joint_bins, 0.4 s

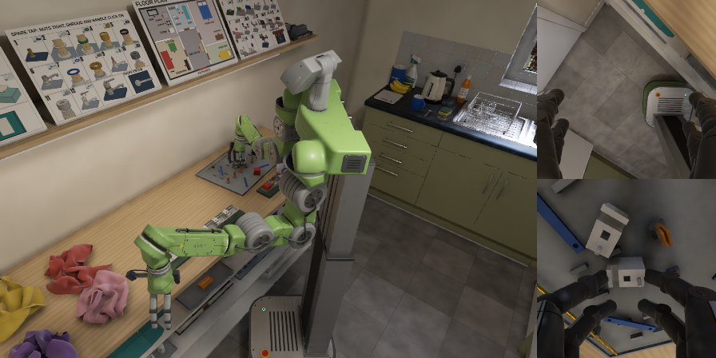R joints 68 21 30 42 153 117 -47, 324 -654 902, 18 11 -98, -52 86 0, 34, tips 18 -25 146, 18 25 147, -18 20 145, -18 -19 145. L joints 29 3 95 19 72 -162 133, 480 421 1147, 0 0 -100, 0 -100 0, 126, tips 18 74 147, 18 -74 147, -18 -74 147, -18 74 147. Torso joints 812. Base. Camera 254 1040 2068, -6 -80 -60, -100 4 5

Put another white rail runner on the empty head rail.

128 128 128 128 128 128 128 33 128 143 120 128 110 117 128 111 120 128 144 120 128 128 128 128 128 128 128 255 128 128 128 128 128 128 128 128 128 128 128 128 128 128 128 128
